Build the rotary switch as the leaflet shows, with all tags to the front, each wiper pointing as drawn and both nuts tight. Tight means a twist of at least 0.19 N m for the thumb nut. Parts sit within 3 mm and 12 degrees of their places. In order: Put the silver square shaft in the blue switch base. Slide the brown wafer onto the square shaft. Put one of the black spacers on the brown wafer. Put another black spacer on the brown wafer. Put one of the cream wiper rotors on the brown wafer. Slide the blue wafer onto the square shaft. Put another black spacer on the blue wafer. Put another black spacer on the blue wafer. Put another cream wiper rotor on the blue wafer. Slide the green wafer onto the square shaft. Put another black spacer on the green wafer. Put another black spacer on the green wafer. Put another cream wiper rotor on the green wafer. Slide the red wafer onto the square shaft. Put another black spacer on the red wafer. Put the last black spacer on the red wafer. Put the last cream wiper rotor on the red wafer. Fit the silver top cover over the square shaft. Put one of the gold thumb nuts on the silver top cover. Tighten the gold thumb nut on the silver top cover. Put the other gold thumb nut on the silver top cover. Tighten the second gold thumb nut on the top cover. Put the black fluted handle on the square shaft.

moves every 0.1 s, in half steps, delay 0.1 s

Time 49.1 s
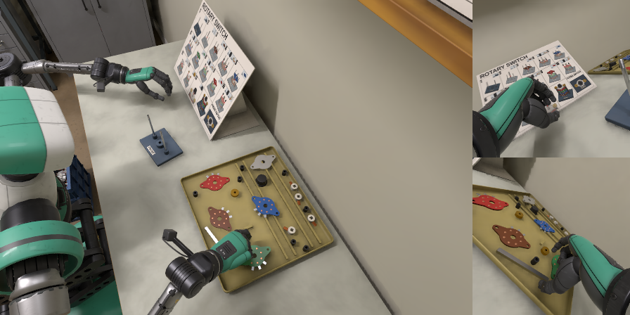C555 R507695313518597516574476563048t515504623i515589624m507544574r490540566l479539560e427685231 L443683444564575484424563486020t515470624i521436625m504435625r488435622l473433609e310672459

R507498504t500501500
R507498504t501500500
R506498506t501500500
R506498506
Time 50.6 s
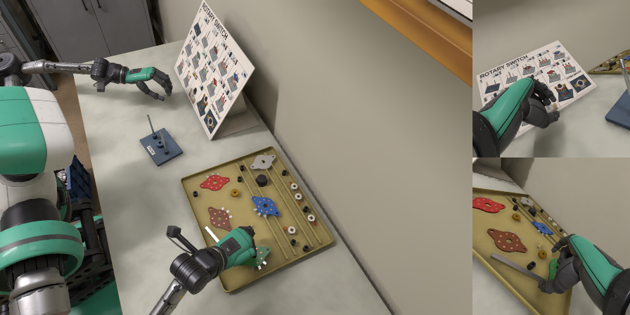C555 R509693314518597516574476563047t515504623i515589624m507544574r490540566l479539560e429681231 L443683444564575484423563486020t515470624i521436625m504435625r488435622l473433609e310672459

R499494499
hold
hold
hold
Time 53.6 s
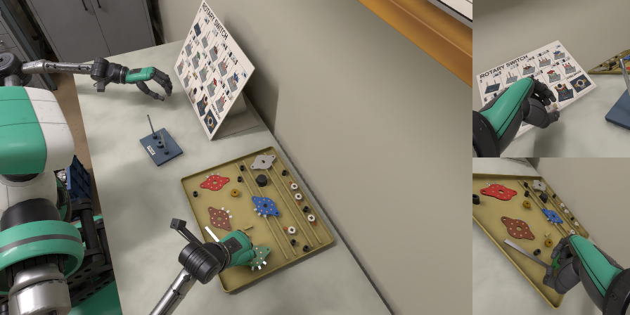C555 R504695309497600498574504567008t517530606i518563608m506544574r490540566l478539560e434670234 L443683444564575484423563486020t515470624i521436625m504435625r488435622l473433609e310672459

R500504500
R500506500
R500506500
R500506500
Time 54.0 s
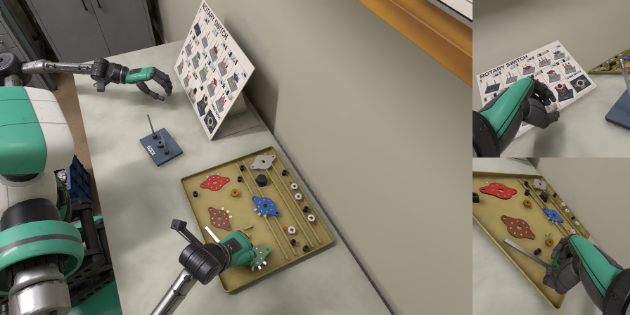C555 R504696309497600498574504567008t517530606i518563608m506544574r490540566l478539560e433671234 L443683444564575484423563486020t515470624i521436625m504435625r488435622l473433609e310672459

R500506500
R500506500
R499506499
R497506500
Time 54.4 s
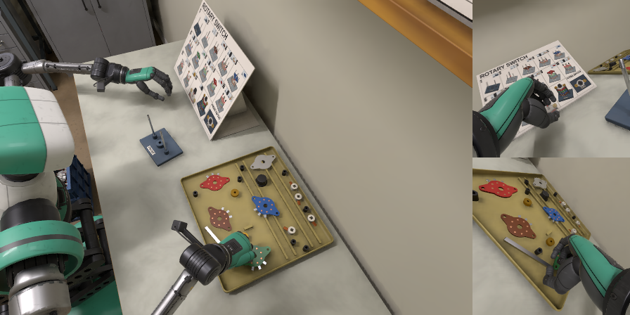C555 R504697309497600498574503567008t517530606i518563608m506544574r490540566l478539560e433671233 L443683444564575484423563486020t515470624i521436625m504435625r488435622l473433609e310672459

R497506500
R500506500
R500508500
R500508500
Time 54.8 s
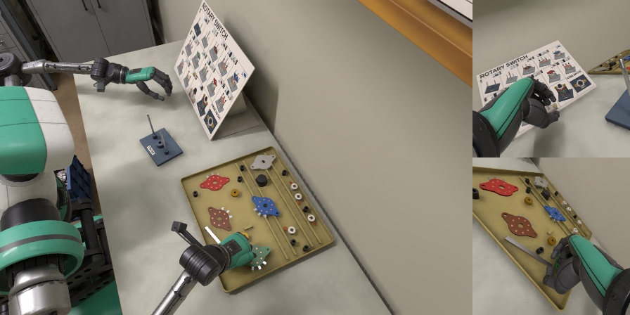C555 R504699309497600498574504567008t517530606i518563608m506544574r490540566l478539560e433672233 L443683444564575484423563486020t515470624i521436625m504435625r488435622l473433609e310672459

R499506499
R499506499
R499508501
R500508500
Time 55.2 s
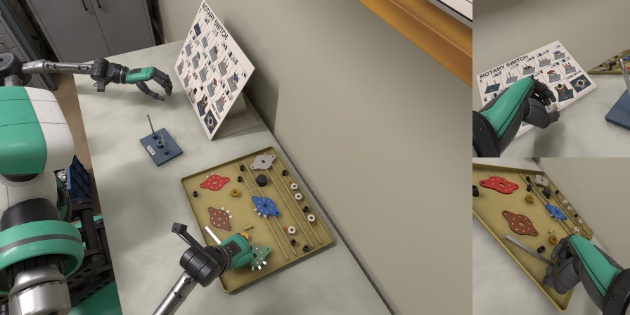C555 R504700309497600498574504567008t517530606i518563608m506544574r490540566l478539560e433673233 L443683444564575484423563486020t515470624i521436625m504435625r488435622l473433609e310672459

R500508500
R500506500
R500506503
R500504500
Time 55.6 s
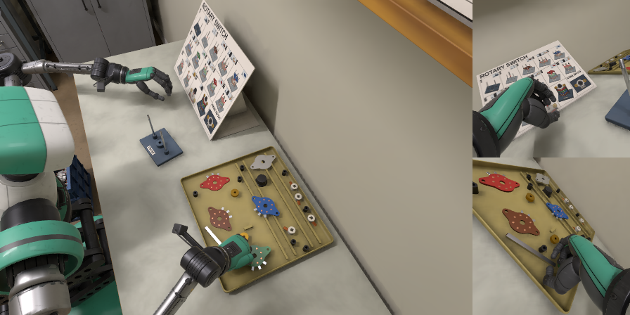C555 R504702309497600498574503567008t517530606i518563608m506544574r490540566l478539560e433673233 L443683444564575484423563486020t515470624i521436625m504435625r488435622l473433609e310672459

R499506499
R499506499
R500508500
R500500500
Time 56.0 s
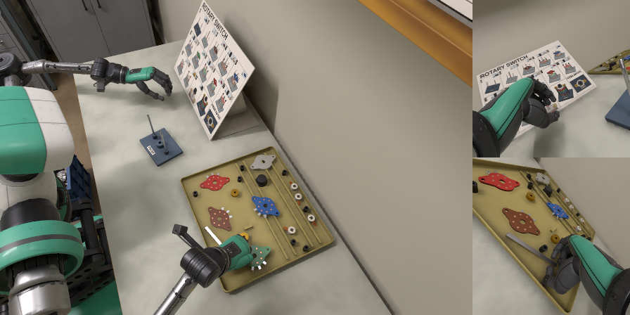C555 R504703309498600498574503567008t517530606i518563607m506544574r490540566l478539560e432674233 L443683444564575484424563486020t515470624i521436625m504435625r488435622l473433609e310672459

R499498499i499500501
hold
hold
hold
hold
